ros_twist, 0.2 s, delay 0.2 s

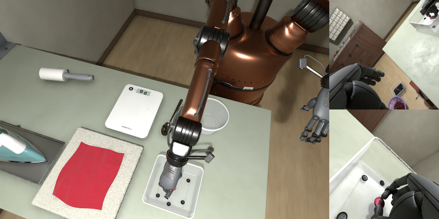R 760 -155 763, 4 7 -100, 98 -21 3, 8, tips 15 24 91, 15 51 92, 5 37 54, -9 35 49. L 520 151 950, 0 0 -100, -100 0 0, 81, tips 13 10 103, 18 -89 104, 3 -89 105, -11 -90 102. Camera 918 -140 1463, -52 -16 -84, -31 95 1

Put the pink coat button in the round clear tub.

right_twist: {linear: {x: 0.004, y: -0.005, z: 0.037}, angular: {x: 0.00, y: 0.00, z: 0.00}}
right_gripper: {position: 0.000}
right_thumb: {thumb_x: 0.000, thumb_y: 0.000, thumb_z: 0.000}
right_index: {index_x: 0.000, index_y: 0.000, index_z: 0.000}
right_middle: {middle_x: 0.000, middle_y: 0.000, middle_z: 0.000}
right_ring: {ring_x: 0.000, ring_y: 0.000, ring_z: 0.000}
left_twist: {linear: {x: 0.000, y: 0.000, z: 0.000}, angular: {x: 0.00, y: 0.00, z: 0.00}}
left_gripper: {position: 0.081}
left_thumb: {thumb_x: 0.000, thumb_y: 0.000, thumb_z: 0.000}
left_index: {index_x: 0.000, index_y: 0.000, index_z: 0.000}
left_middle: {middle_x: 0.000, middle_y: 0.000, middle_z: 0.000}
left_ring: {ring_x: 0.000, ring_y: 0.000, ring_z: 0.000}
